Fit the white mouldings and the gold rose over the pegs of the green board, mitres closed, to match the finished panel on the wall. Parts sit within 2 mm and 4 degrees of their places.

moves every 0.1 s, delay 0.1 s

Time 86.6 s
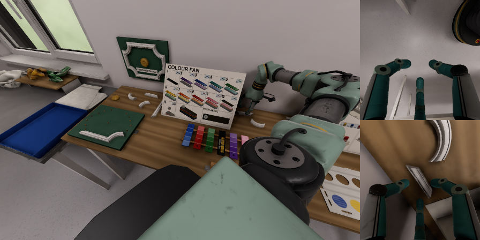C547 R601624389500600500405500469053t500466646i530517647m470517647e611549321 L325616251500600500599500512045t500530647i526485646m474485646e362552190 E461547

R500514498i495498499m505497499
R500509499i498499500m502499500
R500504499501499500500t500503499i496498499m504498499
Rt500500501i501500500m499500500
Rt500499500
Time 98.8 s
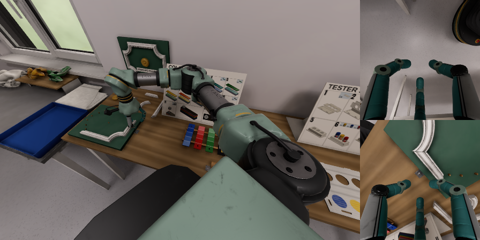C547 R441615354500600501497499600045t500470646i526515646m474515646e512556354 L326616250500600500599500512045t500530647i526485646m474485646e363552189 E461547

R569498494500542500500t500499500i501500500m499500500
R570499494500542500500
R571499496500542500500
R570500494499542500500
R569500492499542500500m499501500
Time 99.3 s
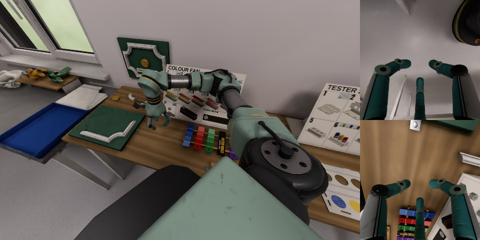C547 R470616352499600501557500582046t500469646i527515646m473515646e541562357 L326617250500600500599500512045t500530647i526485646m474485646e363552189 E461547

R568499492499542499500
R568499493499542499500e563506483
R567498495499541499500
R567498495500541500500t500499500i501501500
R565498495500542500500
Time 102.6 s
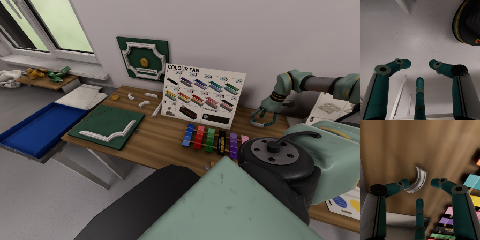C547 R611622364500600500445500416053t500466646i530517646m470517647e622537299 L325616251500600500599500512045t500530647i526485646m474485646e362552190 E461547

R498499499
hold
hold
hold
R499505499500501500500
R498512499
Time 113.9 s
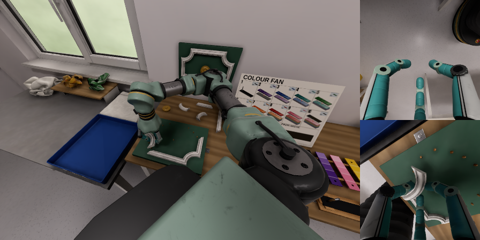C547 R468615329500600500596500529025t500479647i517510646m482511646e530561357 L326616250500600500599500512045t500530647i526485646m474485646e363552190 E461547

R494509498
hold
hold
hold
hold
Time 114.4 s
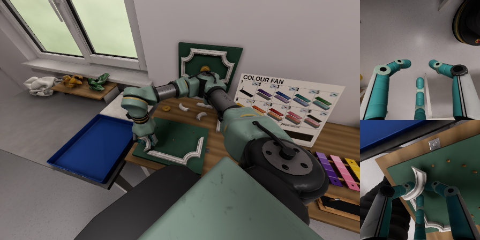C547 R461619328499600500591501542025t500479647i517510646m482511646e526563357 L326616250500600500599500512045t500530647i526485646m474485646e363552190 E461547

hold
hold
hold
R502499500
R503499500
R504499500
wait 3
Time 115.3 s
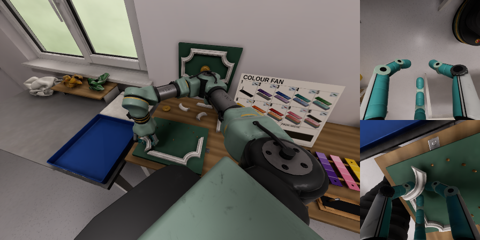C547 R462619328499600500591501542025t500479647i517510646m482511646e527563357 L326616250500600500599500512045t500530647i526485646m474485646e363552190 E461547

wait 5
R503502500500499500500
R505505501
R505508500
R504508500500499500500
R503506498
R502504498
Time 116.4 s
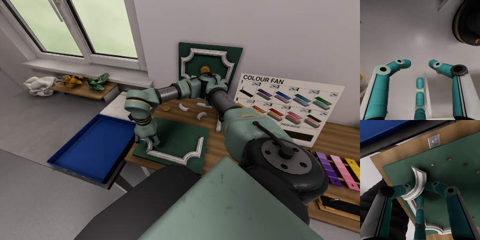C547 R463621328499600500590501543025t500479647i517510646m482511646e528564357 L326616250500600500599500512045t500530647i526485646m474485646e363552190 E461547

R502504498
R501505499
R501506500
R501506501
R501505500
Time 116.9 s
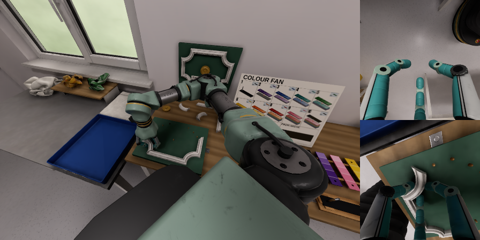C547 R463624328500600500590501543025t500479647i517510646m482511646e528566357 L326616250500600500599500512045t500530647i526485646m474485646e363552190 E461547

R501503500
hold
hold
Rt500505498i499497500m502497500
Rt500502499i500499500m501499500
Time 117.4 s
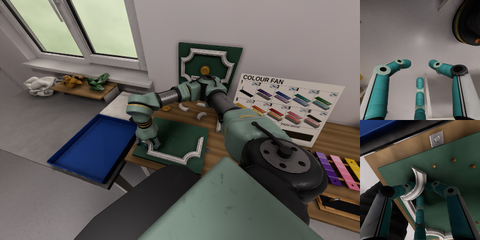C547 R463625328499600500590501543025t500479647i517510646m482511646e528567357 L326616250500600500599500512045t500530647i526485646m474485646e362552190 E461547

Rt500499500i501500500m499500500
Rt500498500i502501499m498501499
Rt500496500i503501500m497501500
Rt500495500i504502500m496502500
Rt500492500i506503500m494503500
Rt500493500i505503500m496502500
Rt500494500
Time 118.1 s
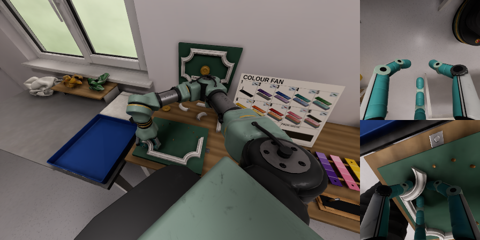C547 R463626328499600500590501543033t500475647i520512646m479513646e528567356 L326616250500600500599500512045t500530647i526485646m474485646e363552190 E461547

Rt500497500i502501501
Rt500499500m498500501
Rt500502499i498498499m502498499
R502497500t500505498i495497498m505497498
R501487499t500505499
R501475502500501500500
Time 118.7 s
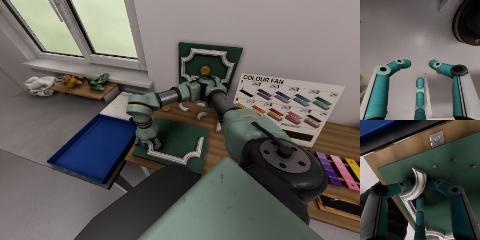C547 R463625328500600500590501543036t500471645i521512645m479512645e528567356 L326616250500600500599500512045t500530647i526485646m474485646e363552190 E461547

R502470516500507500500t500500501i501500501m499500501
R505473533500514500500t500496501i506503502m494503502
R507482549500521500500t500494501i509505502m491505502e521491503
R508490558500524500500t500496501i507504501m494504501e521496502
R509496562500526500500t500494500i507504500m493504500e518499501
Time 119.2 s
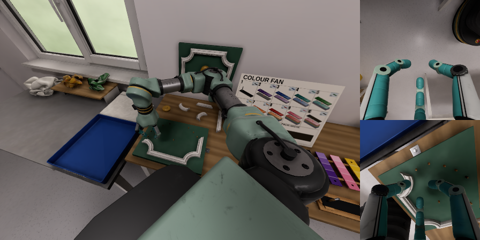C547 R464615340499600500596501527045t500468646i526515646m474515646e532560358 L326616250500600500599500512045t500530647i526485646m474485646e363552190 E461547

R510499563500526500500t500496500i504502500m496502500e514500500
R509500563501526500500t500494500i506503500m494503500
R509501564501526500500i504502500m496502500
R508502564501526500500t500494500i505503500m495503500
R508501565501526500500t500496500
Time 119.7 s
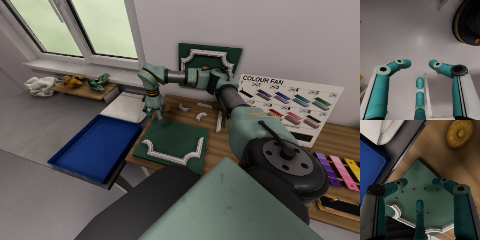C547 R468616367500600499599500487061t500461647i534519646m467519646e538560358 L326617250500600500599500512045t500530647i526485646m474485646e362552189 E461547

R508499564501526500500t500495500i505503500m495503500
R509498562501526500500
R509501554501523500500t500496500i504503500m496503500
R509506544501519500500t500497500
R506512528501512500500
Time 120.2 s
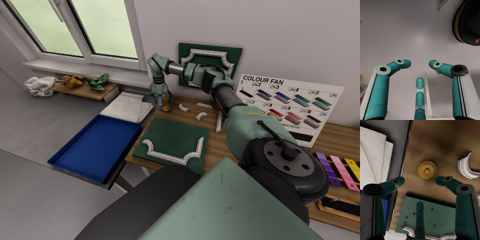C547 R471617394500600499587500451075t500455647i539523646m461523646e533559358 L326616250500600500599500512045t500530647i526485646m474485646e363552189 E461547

R504514515501507500500
R502511505
hold
hold
hold
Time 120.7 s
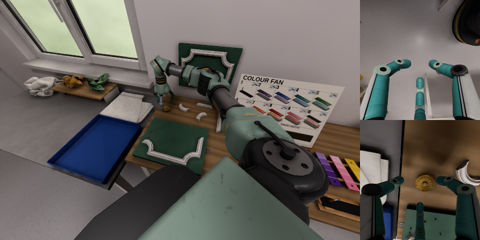C547 R473622400500600500582500443077t500453647i540523646m460523646e529561357 L326616250500600500599500512045t500530647i526485646m474485646e363552189 E461547

hold
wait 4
R507505497
R512512496
R513519496
R509520498t500504500i497498500m503498500
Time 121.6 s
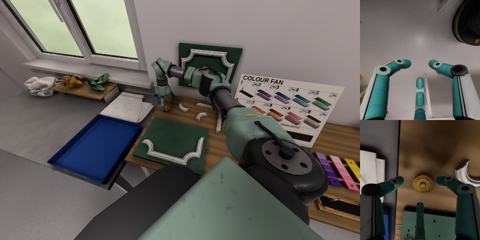C547 R475624399500600500582500443077t500453647i540523646m460523646e531562357 L326617250500600500599500512045t500530647i526485646m474485646e363552189 E461547

R504517498t500503500
R502512499t500505499i494496499m506496499
Rt500501500i499499500m501499500
Rt500505500i495497500m505497500
Rt500500501i501500501m499500501
